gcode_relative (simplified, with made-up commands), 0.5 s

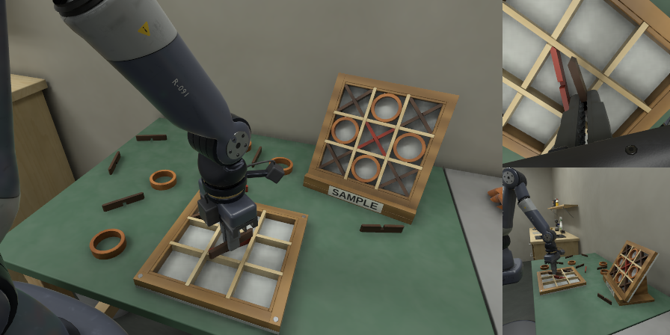R 366 -157 70, 6 -4 -100, -61 -80 -1, 6. Base. Camera -3 -308 506, 78 25 -57, 32 -95 2

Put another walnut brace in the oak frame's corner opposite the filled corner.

G91 G1 X-35.8 Y-60.6 Z-15.4 A-0.3 B-0.6 C-6.4 S0.2
